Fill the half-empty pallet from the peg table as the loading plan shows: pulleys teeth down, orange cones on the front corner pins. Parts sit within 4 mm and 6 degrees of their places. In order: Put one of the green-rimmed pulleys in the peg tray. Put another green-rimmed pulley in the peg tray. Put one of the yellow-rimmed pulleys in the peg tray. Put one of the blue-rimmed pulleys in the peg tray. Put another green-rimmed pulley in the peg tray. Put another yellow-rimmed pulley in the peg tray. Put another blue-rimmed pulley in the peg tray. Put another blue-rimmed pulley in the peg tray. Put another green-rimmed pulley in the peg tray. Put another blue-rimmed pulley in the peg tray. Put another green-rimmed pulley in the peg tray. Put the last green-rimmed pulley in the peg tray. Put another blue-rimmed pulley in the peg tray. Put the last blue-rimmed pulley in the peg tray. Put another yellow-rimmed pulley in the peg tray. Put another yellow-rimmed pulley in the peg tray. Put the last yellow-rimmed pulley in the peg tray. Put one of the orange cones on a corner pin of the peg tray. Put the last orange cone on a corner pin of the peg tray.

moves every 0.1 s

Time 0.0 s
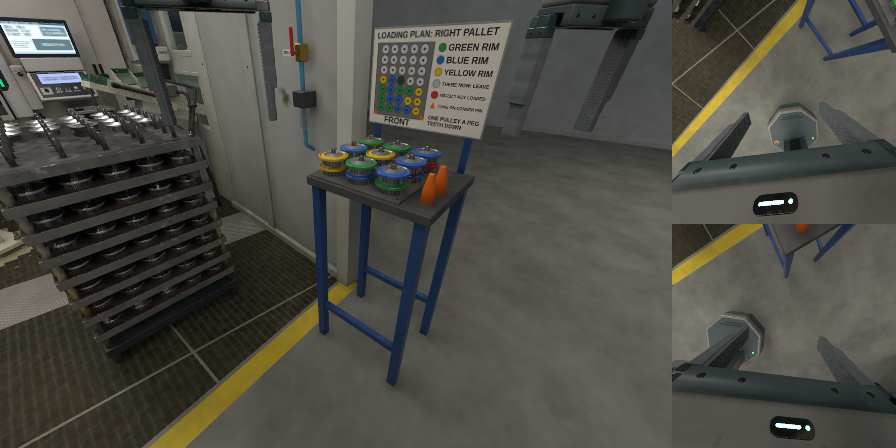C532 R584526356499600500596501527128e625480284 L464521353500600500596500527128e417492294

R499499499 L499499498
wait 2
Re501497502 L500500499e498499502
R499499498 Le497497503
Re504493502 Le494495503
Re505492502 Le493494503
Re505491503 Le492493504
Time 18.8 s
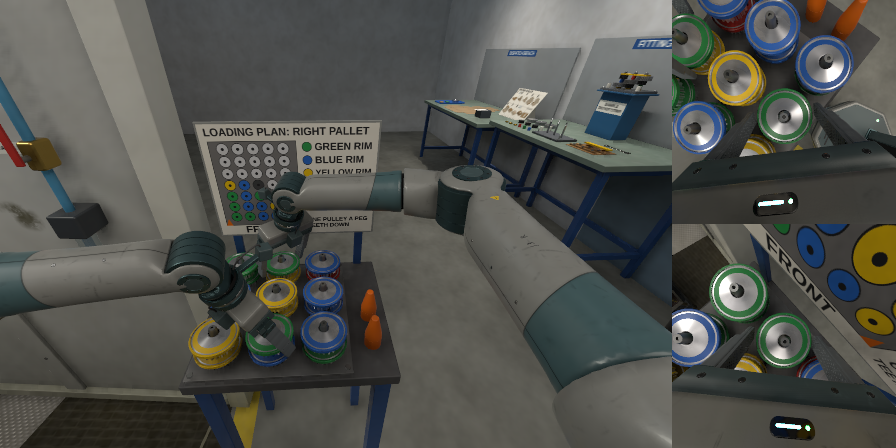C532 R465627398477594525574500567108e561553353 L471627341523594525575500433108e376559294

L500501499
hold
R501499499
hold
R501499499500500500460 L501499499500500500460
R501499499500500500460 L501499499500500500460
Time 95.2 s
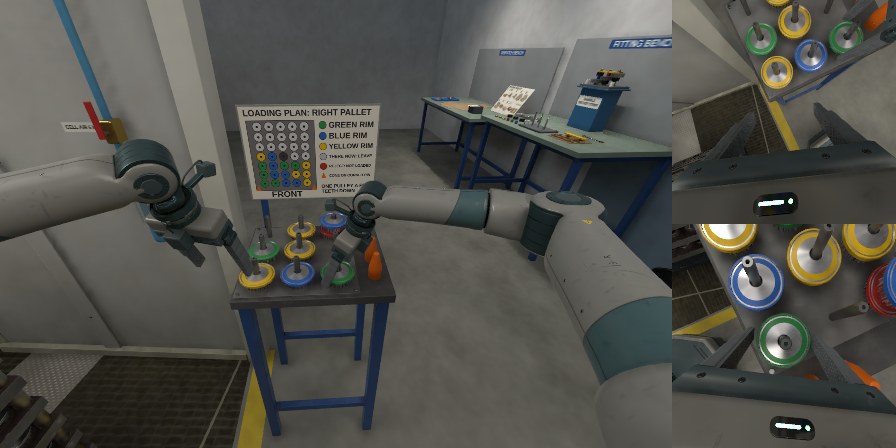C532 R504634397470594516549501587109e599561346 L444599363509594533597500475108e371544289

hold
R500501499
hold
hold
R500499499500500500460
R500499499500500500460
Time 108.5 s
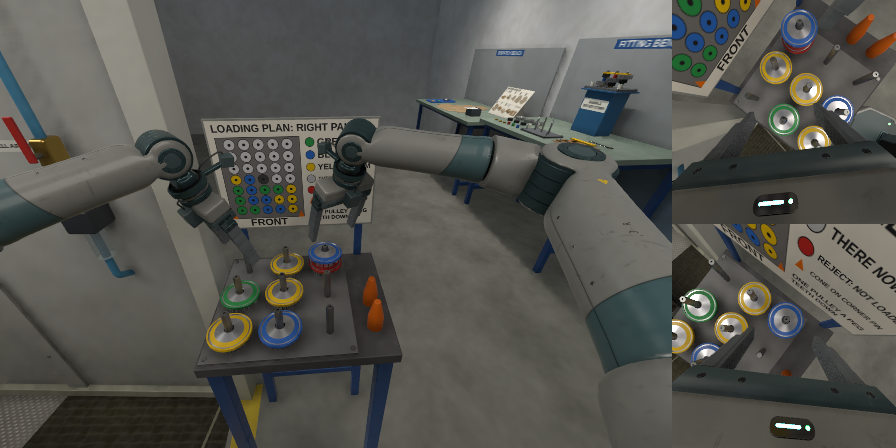C532 R501600400481594528583500556108e592541347 L448600379522594526575500434108e379549296

hold
hold
hold
hold
R495506508 L496508498
R490516518 L492519497500499500500
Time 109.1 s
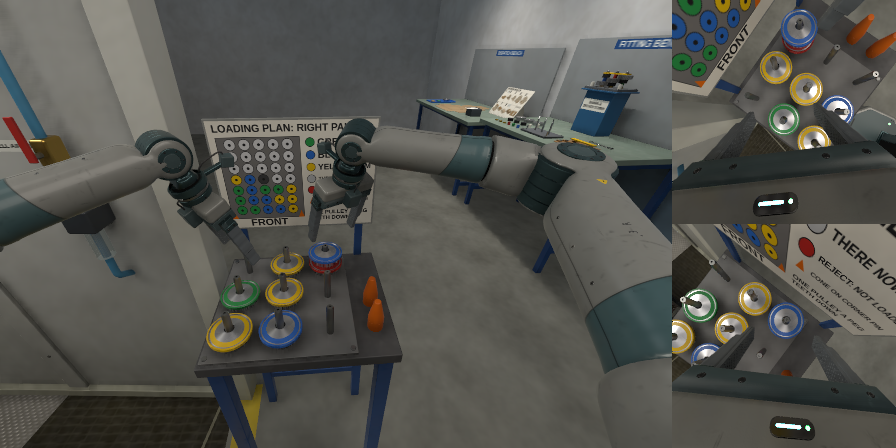C532 R501600400481594528583500556108e592542347 L448600379522594526575500434108e379549296

R486532526500499500500 L489534496
R485544527 L489543497
R488546521 L491543497500499500500
R492540514 L493540497
R496531507e491517503 L496540497e498522498
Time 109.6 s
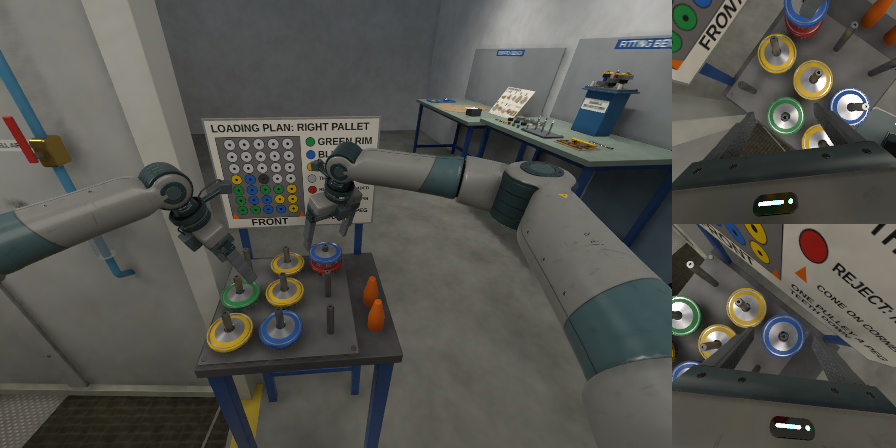C532 R496615409481594527582500557108e585551350 L444615378522594526576500435108e376558294

R498525502e496514502 L497545497e499523499
R499522500e496510501 L499546498
R500519500e497511501 L499543499e502517501
R500517499 L500534499e503520501
R500515499 L500524499
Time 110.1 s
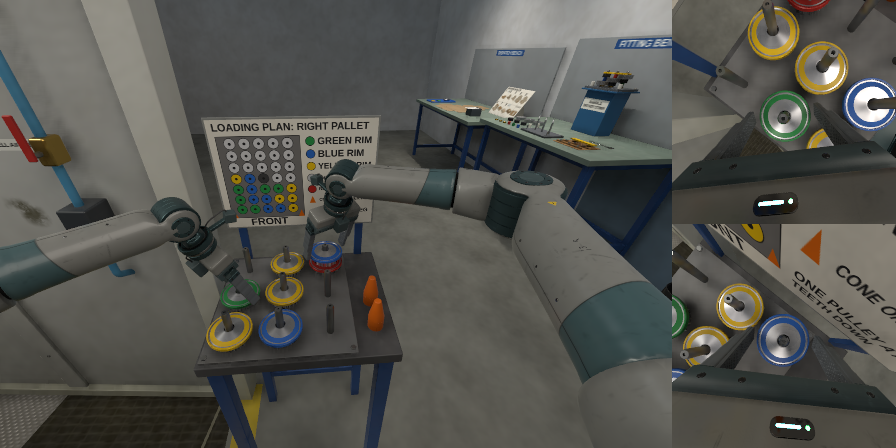C532 R496624410481594528582500557108e584554350 L444632377522594526576500435108e375565293

L501514499
R500506498
R500501499
hold
hold
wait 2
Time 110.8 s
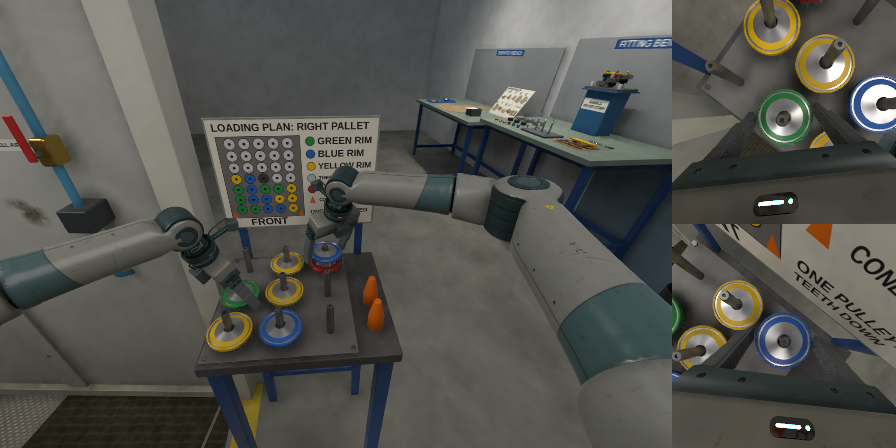C532 R495627410481594528582500557108e583556351 L444636378522594526576500435108e376568293

R500499499500500500460 L500499499500500500460
R500499499500500500460 L500499499500500500460
R500499499500500500460 L500499499500500500460
L500499499500500500490
L500499499500500500490
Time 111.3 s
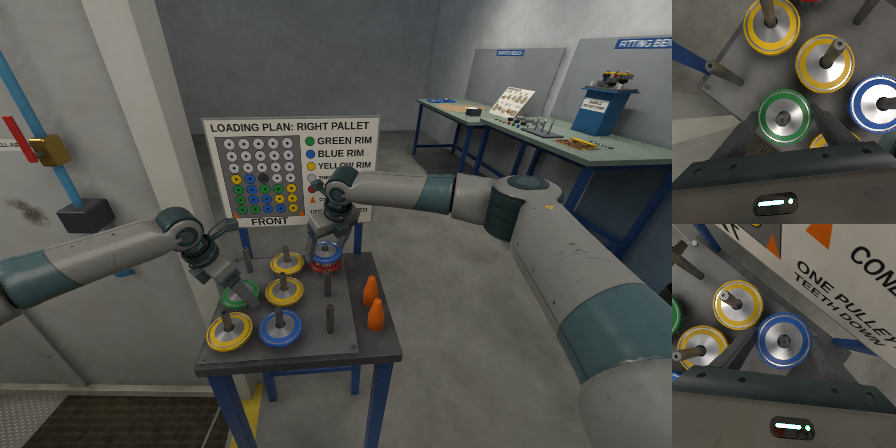C532 R495627410481594528582500557096e583556351 L444636378522594526576500435097e376568293

R501499499501500500460 L500499499500500500490
R501499499501500500490
R500499499500500500490
R500492499500500500490 L500487499
R500478499 L500466499
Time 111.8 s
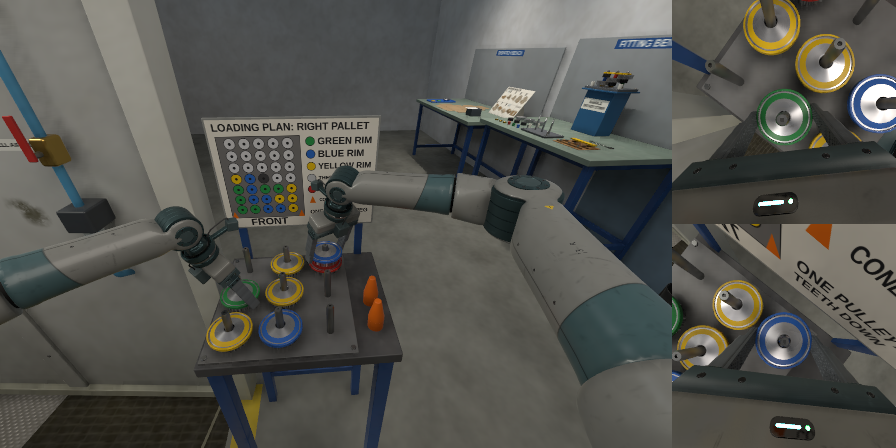C532 R496627410481594528582500557096e583556350 L444635377522594526576500435097e376568293

R500464499 L500443499
R501453498 L500428498
R500451495e497487500 L501429496e501464502
R499453493e497477499 L502439494e502468502
R495460491500496500500e496479499 L505452489500496500500e500474500
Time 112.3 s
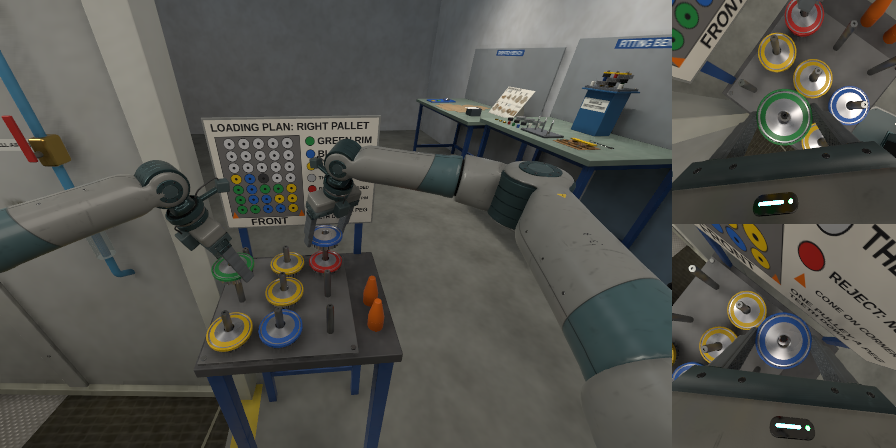C532 R495610409481594528582500557096e584550350 L444610377522594526576500435097e375556293

R490468489500490500500e495481499 L508465481500490500500e497480497
R482477485500484500500e490491501 L513474470500484500500e495483495
R471482482500480500500e483496503 L518481458500482500500e493486492
R460485481500479500500e473498505 L523484450500483499500e494485492
R450486479500480500500e464497505 L525488444500485499500
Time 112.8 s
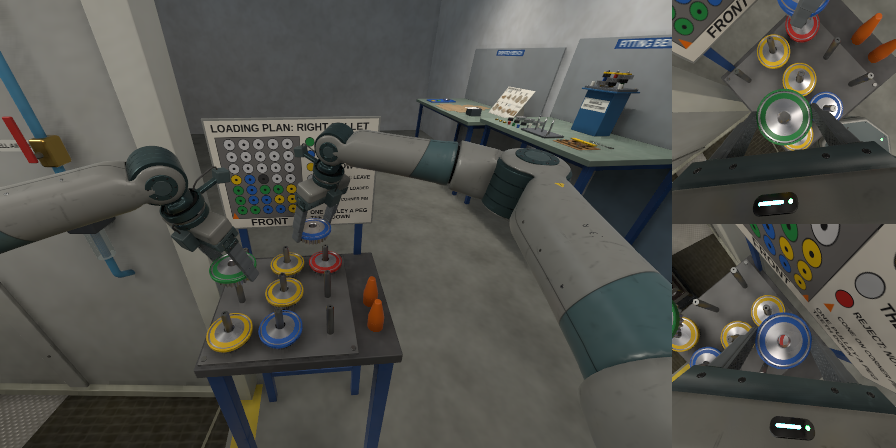C532 R486603404475594523567500574096e580545350 L450602363516594531588500453097e373548291

R444488479501481500500e458498505 L525490443500487499500
R442490479501483500500e452499505 L525492443499488500500
R446492481501486500500e455500503 L524494447499490500500
R453493484500489501500e459501502 L521495454499492500500
R466495488500492501500e468501501 L516496465
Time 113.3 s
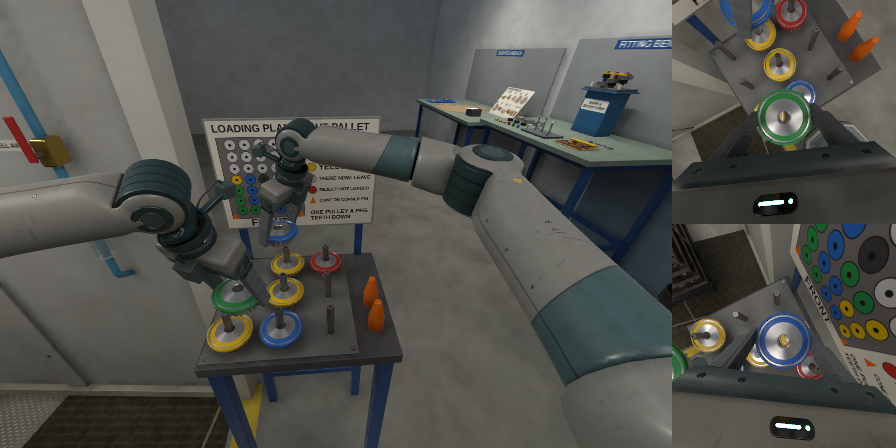C532 R464600397471594517550500586096e564544352 L459600343511594533594500467097e373543290

hold
R492497496 L505497490500499500500
hold
hold
hold
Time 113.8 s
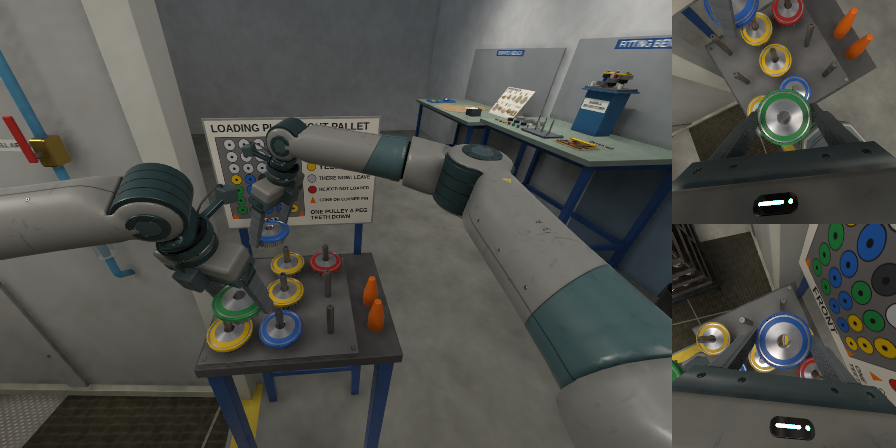C532 R461600396470594516548500588096e560543352 L461599340511594533595500468097e374542290

hold
hold
R502497498 L501498499
hold
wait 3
L501498498 B500501502
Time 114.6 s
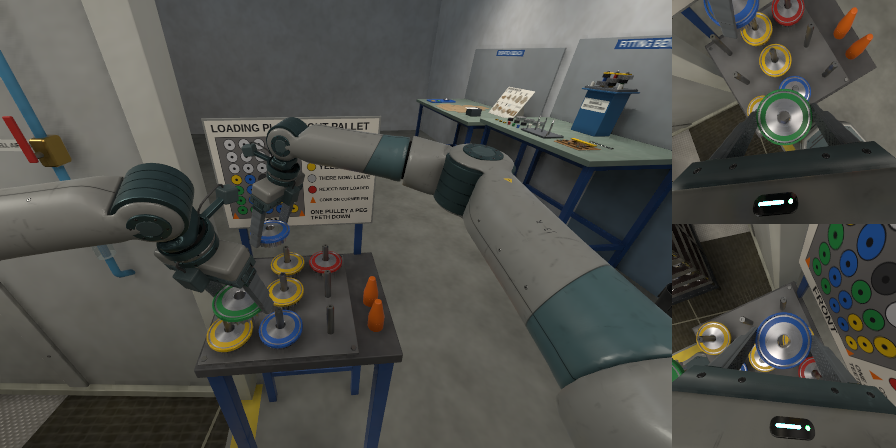C532 R461600396470594516548500588096e560543352 L461600340511594533595500468097e374542291

B501506508
B502513517
B504521527
L496498498 B505528537
B505534546
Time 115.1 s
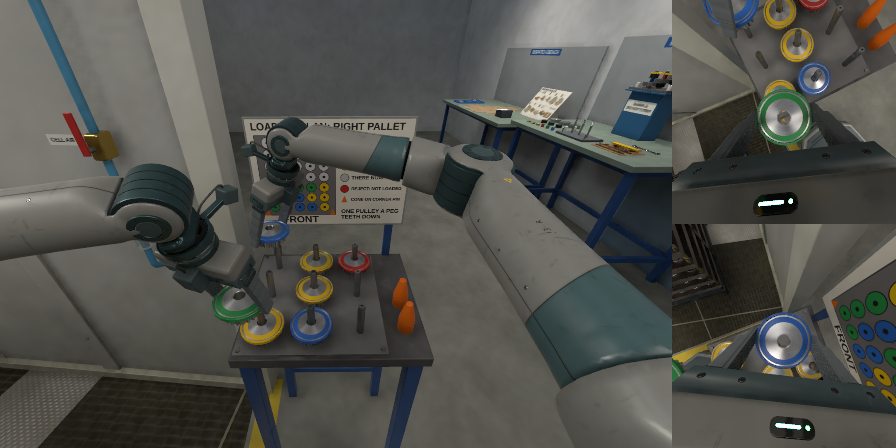C533 R460600396470594516548501588096e563543351 L461600340511594532595500468097e376542293

B505540553
B506545560
B507550567
B507555574
R499498498 B507559578
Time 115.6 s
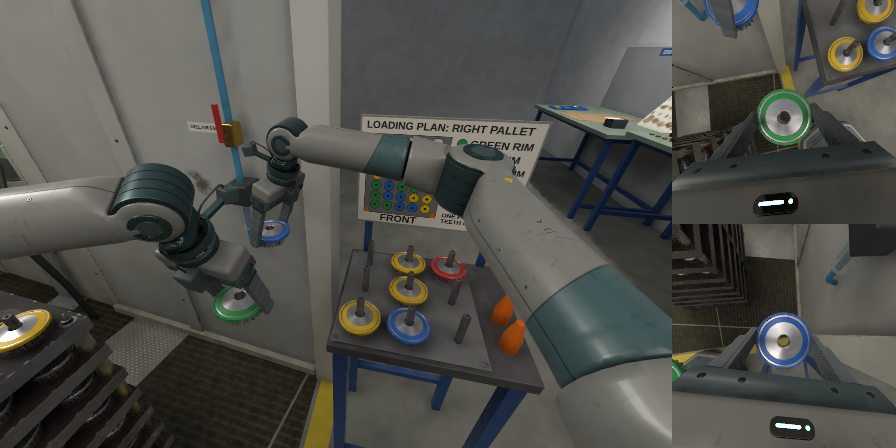C533 R461600395470594516548501588096e566543350 L461600339511594532595500468097e379542294

B506561582
B506563584
B507564586
B507565586
B507564586
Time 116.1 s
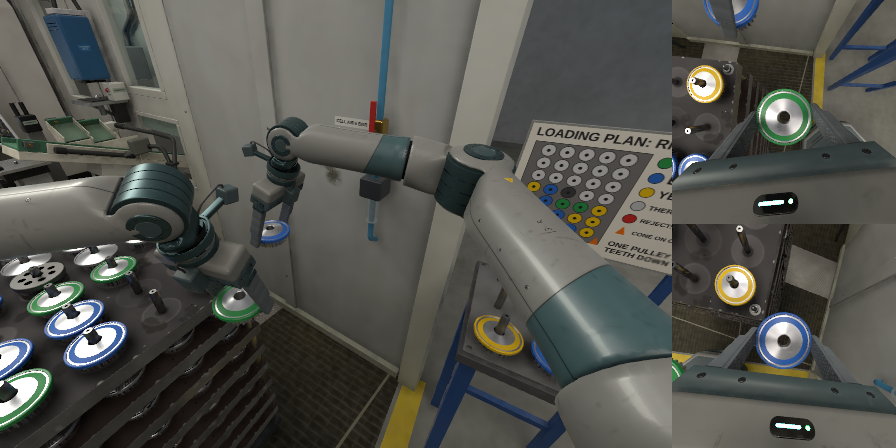C533 R461600395470594516548501588096e568543350 L461600339511594532595500468097e380542294

B507562584
B507560581
B507557576
B506553571
B506549565
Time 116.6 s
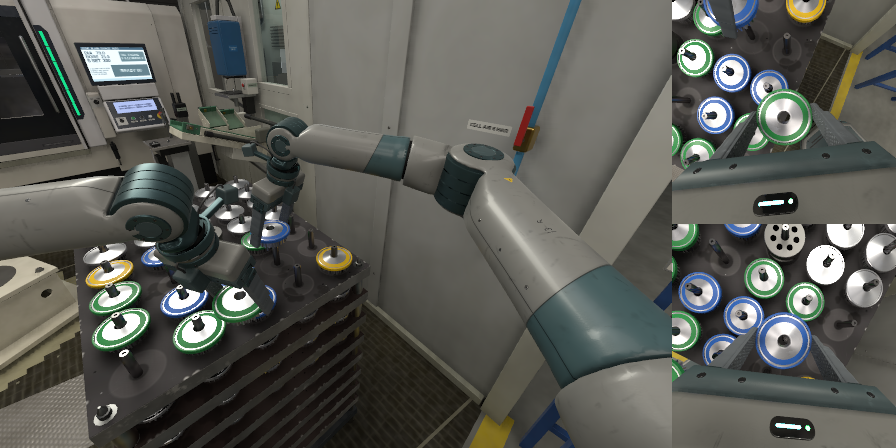C533 R461600395470594516548500588096e567543350 L461600339511594533595500468097e379542294

B506544559
B506538551
B504531543
B504525533
B503518524
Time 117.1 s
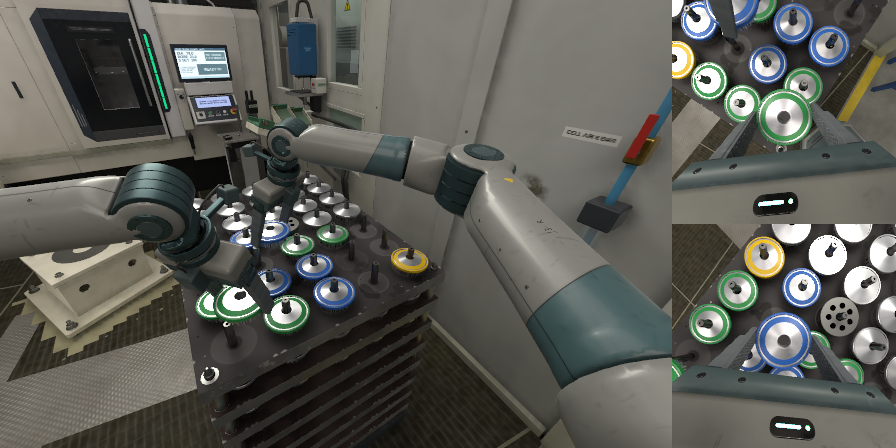C532 R462600396470594516548500588096e563543352 L462600340511594533595500468097e377542292

B502510515
hold
hold
hold
hold
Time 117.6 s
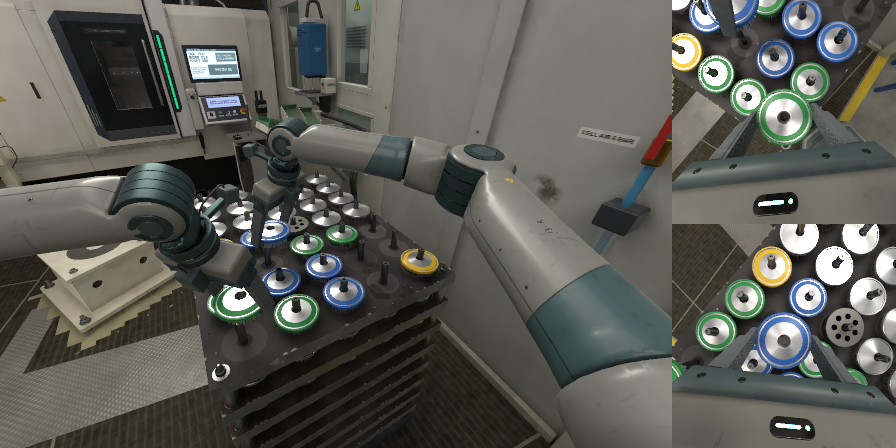C532 R461600396470594516548501588096e560543352 L461600340511594533595500468097e373542291

hold
hold
hold
hold
R494502501 L497502496500499500500
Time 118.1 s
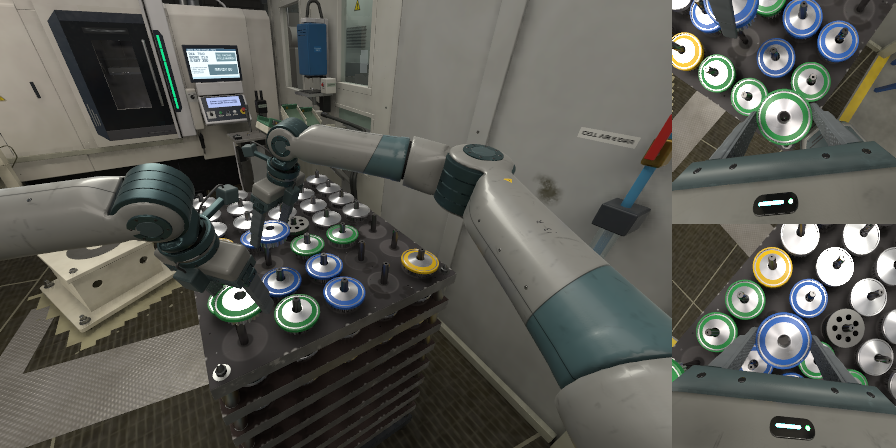C532 R461600396470594516548500588096e560543352 L461600340511594533595500468097e374542291

R487507503500499500500 L493507493
R485511503 L491511492
R488513502 L493513493
R494514501 L496515496
R499517500 L500518497
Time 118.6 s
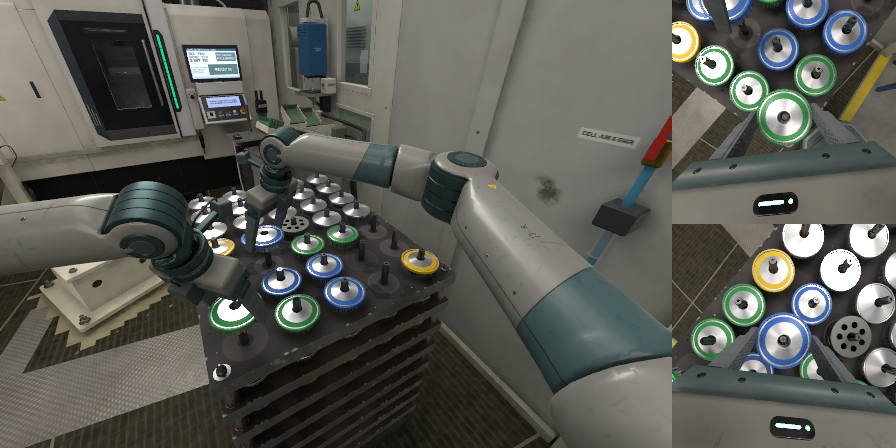C532 R457605397470594516547500588096e555546352 L459605338511594533595500469097e372545289

R501525499 L501526498
R501533499 L501532498
R501535498 L500535498
R501533499e497518501 L500533499
R501525498 L501526498
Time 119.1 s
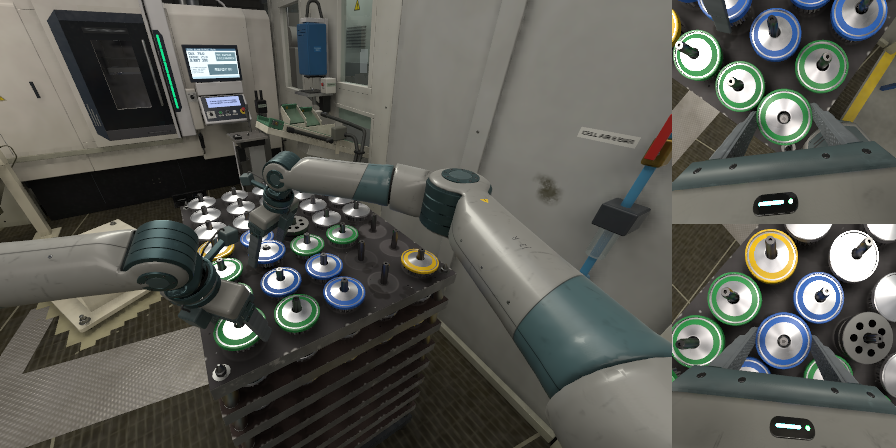C532 R456618397470594516547500588096e555554352 L458618338511594532595500469097e371554289

R502517498 L501517498
R501508498 L501509498
hold
hold
hold
hold
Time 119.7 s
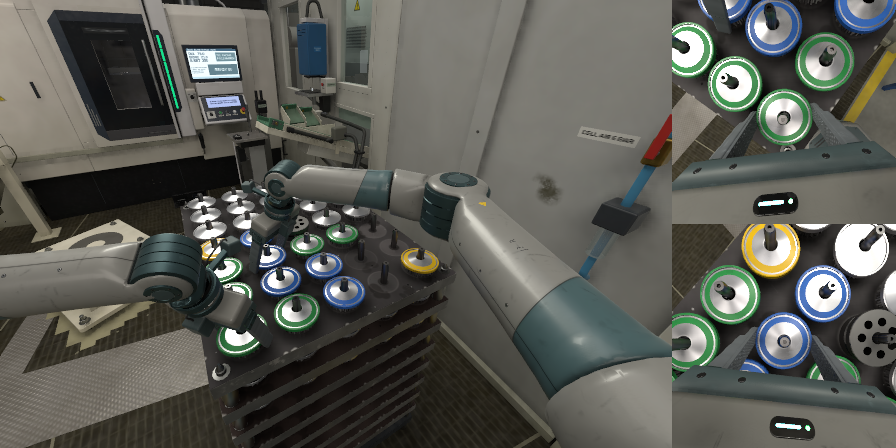C532 R456622397470594516547500588096e555555353 L458622338511594533595500469097e371557289

hold
R501500499500500500514 L501500499500500500514
R501500499500500500512 L501500499500500500511
hold
hold
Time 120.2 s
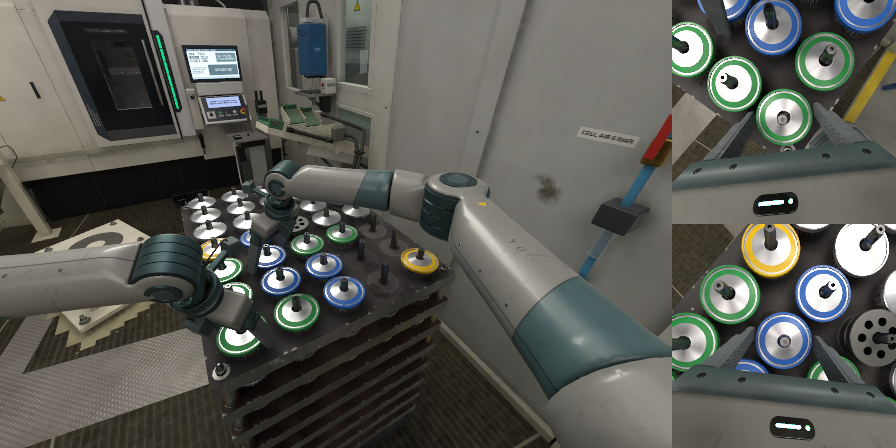C532 R456622398470594516547500588108e555556353 L458622338511594533595500469108e371557290

R501492499 L500492499e501492500
R501478499 L500478499
R501464499 L501465499
R501457498 L501457499
R502459498500503500500 L504459500500503500500
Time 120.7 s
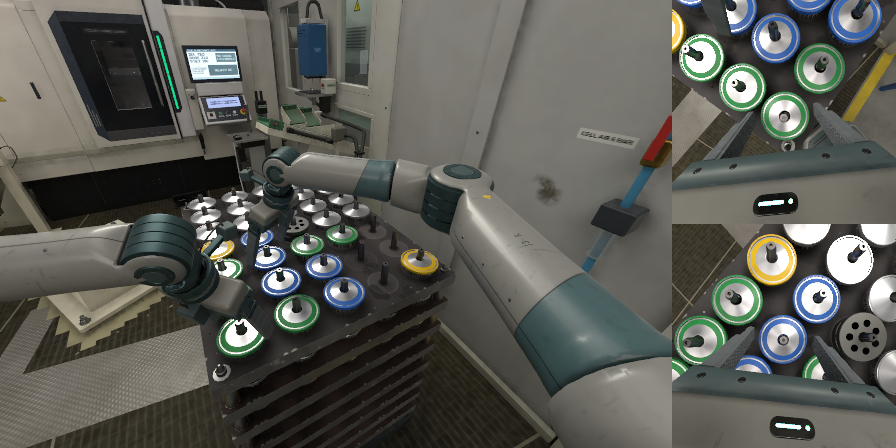C532 R457613398470594516547500588108e555552353 L458613338511594533595500469108e371552289

R505466500500509500500 L509464504500509500500
R512474500500515500500 L519472510500515500500
R520479500501518500500 L531477518500519500500
R530482500501519500500e523484498 L541482525500519500500
R539484499500519500500 L547485529500518500500
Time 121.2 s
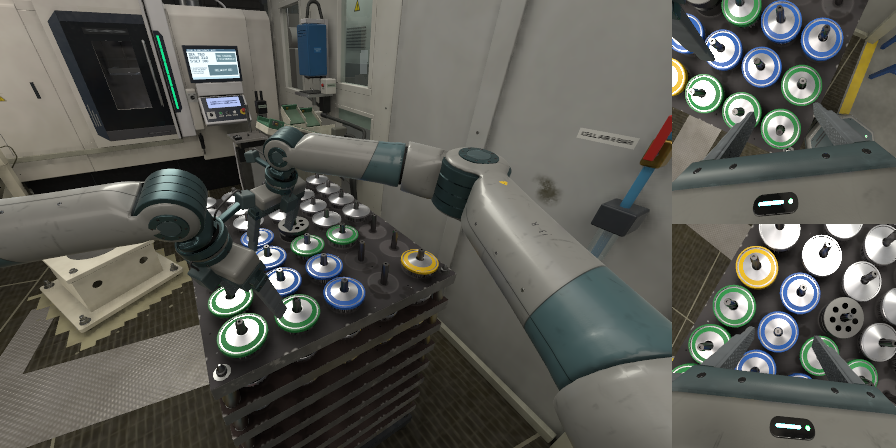C532 R463603398474594522564500577108e559545352 L468602344517594529586500450108e376546293

R543486499500518500500 L546488528500515500500e537495528
R540489498500515500500 L540491525500511500500
R531493498500510500500 L529494518501507500500
L517497510501504500500
R508498498
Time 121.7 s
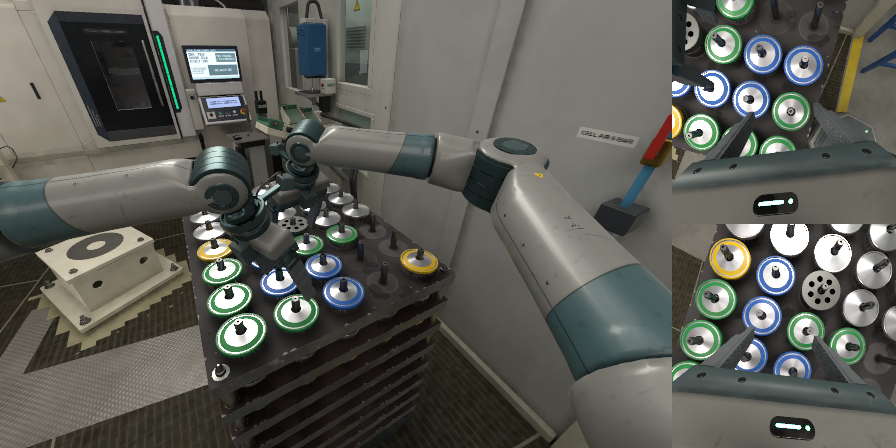C532 R475600398477594526576500565108e570541351 L481600352521594527579500439108e388544302

hold
L500499499
hold
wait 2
R499499499 L499499499
hold
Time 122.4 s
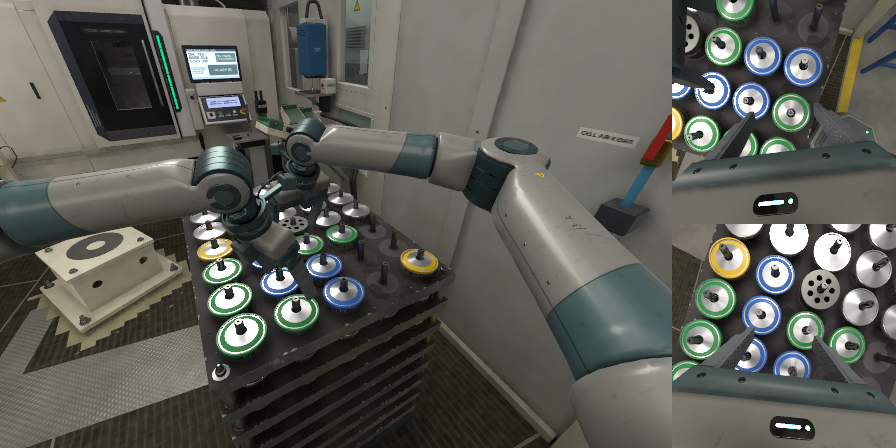C532 R476599398478594526576500565108e571541351 L481600353521594527579500439108e389544303

R499499499500501500500
hold
hold
hold
R500499499
B499497496
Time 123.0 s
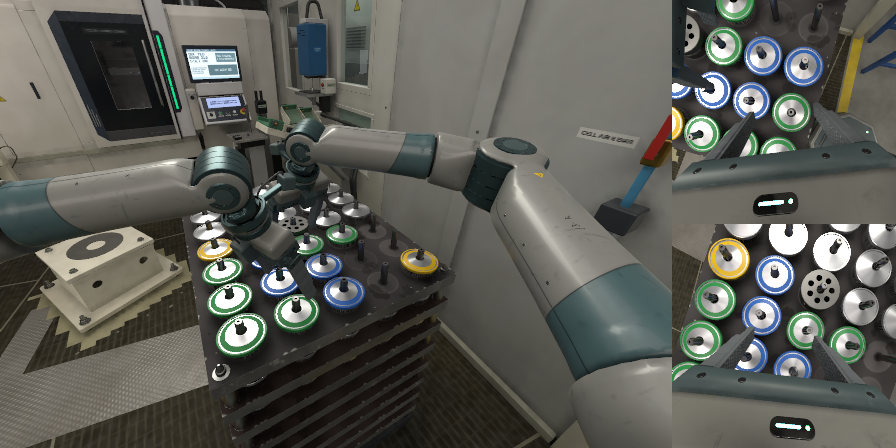C532 R476600398478594526577500564108e571541351 L481600353521594527579500439108e389544303

B498491487
B497483477
B496476468
B494469459
B492463450
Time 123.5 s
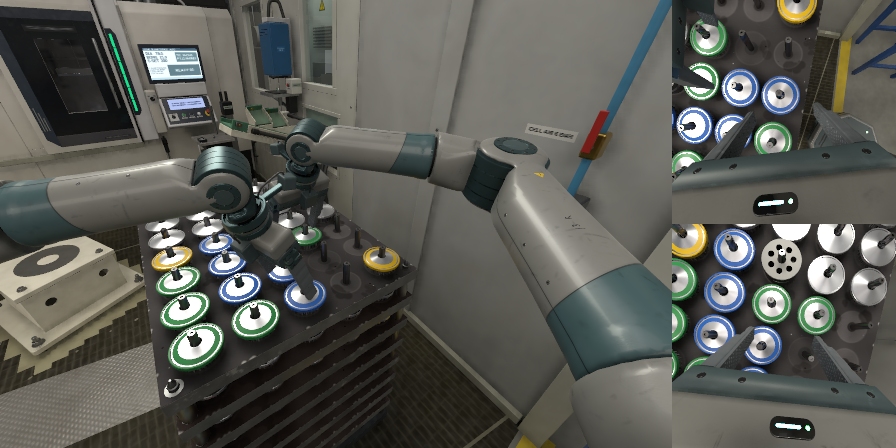C532 R476600398478594526577500564108e567540352 L481600353521594527579500439108e386544300

B490458443
B489453436
B487449429
B486445424
B486442420
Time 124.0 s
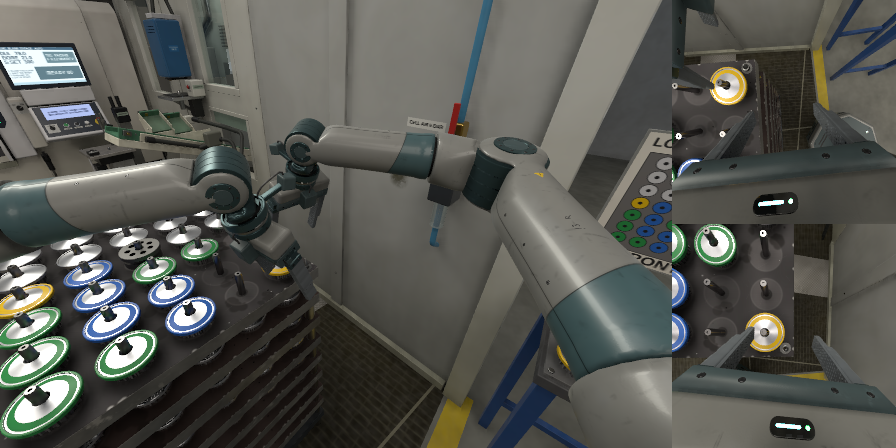C533 R476600397478594526577500564108e564540352 L481600352521594527579500439108e383544298

B485439417
B484438414
B484438414
B484438414
B484439416
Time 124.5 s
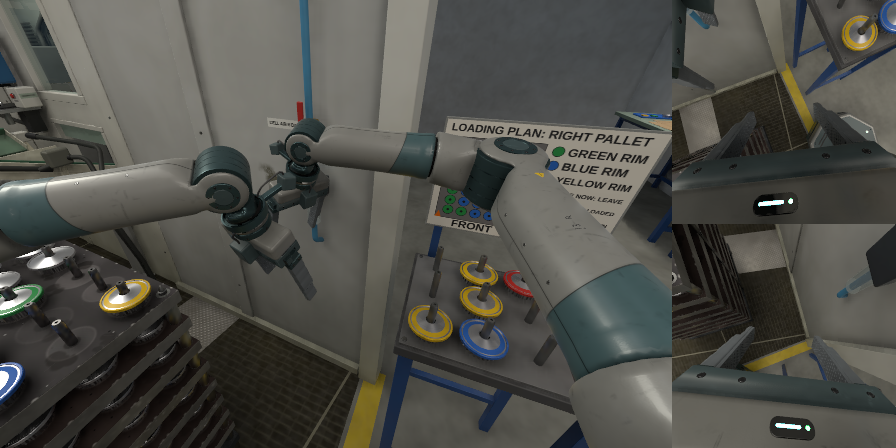C533 R476600397478594526577500564108e563540352 L481600352521594527579500439108e383543298

B485441418
B486444422
B487447426
B488451432
B490456439
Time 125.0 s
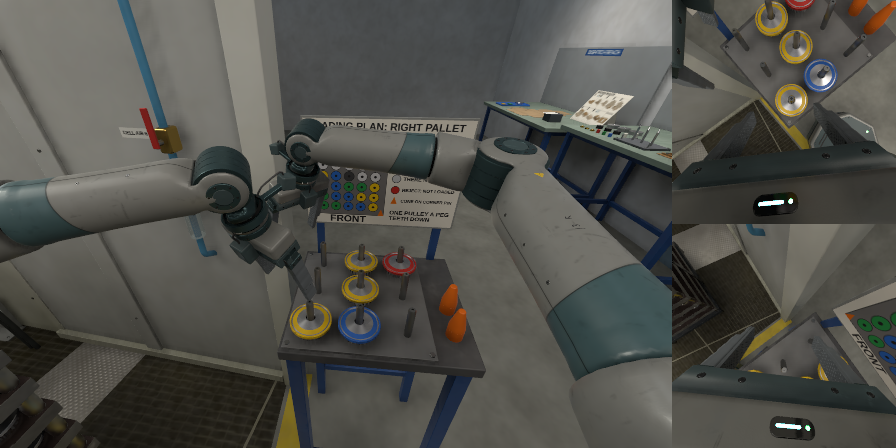C533 R475600397478594526577500564108e565541352 L481600352520594527579500439108e384544299

B492461447
B493467455
B494473463
B496480472
B498488482
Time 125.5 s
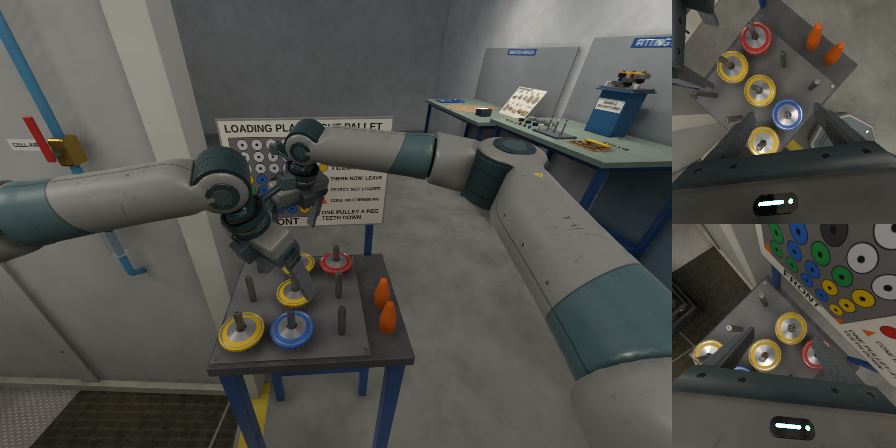C532 R475599398478594526577500564108e568541351 L480600353520594527579500439108e386544302

B499495492
hold
hold
hold
hold
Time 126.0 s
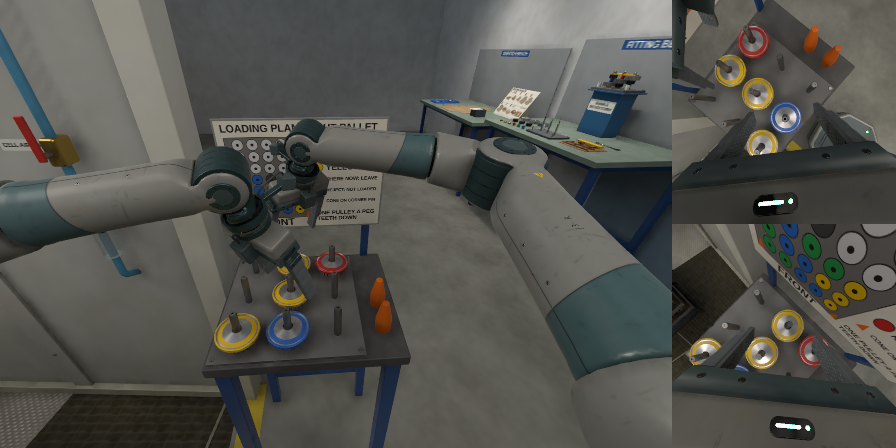C532 R476600398478594526577500564108e571541351 L481600353521594527579500439108e389544303

R498507508 L499508498
R494516516 L496519496
R491533522 L494534495
R491544523 L494543496
R494545519 L496543496
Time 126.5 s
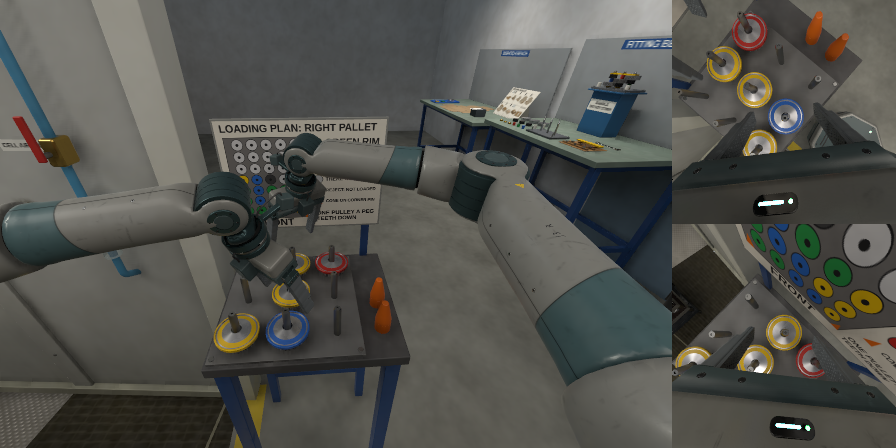C532 R473610405478594526577500564108e567546352 L479610352521594527579500439108e387549302

R496541513 L497539496
R498541507e494523501 L498540497
R499544502 L498545498
R500546500 L499547499
R500543500 L499544499
